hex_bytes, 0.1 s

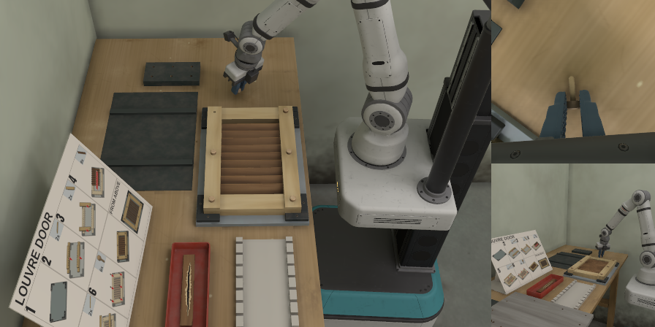R -25 1158 1305, -19 96 19, 73 1 68, 14. Base. Camera 1175, 0 75 66, 100 0 0

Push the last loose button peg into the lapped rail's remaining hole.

7FE7DC7E380F78E823E44800800800
